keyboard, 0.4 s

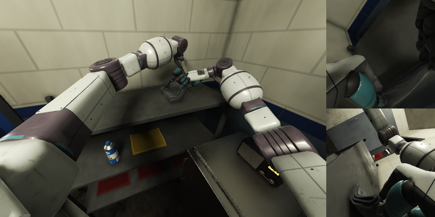R 132 274 679, -50 75 43, -86 -40 -31, 0, tips 20 44 154, 25 67 156, 9 56 78. L 85 276 817, -49 86 15, -81 -38 -44, 0, tips 21 -44 154, 25 -65 155, 9 -56 79. Head 25 33. Camera 1563, 0 54 84, 100 0 0

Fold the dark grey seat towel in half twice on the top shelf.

R> d37 f35 w14 j1 L> d37 f36 w13 j1
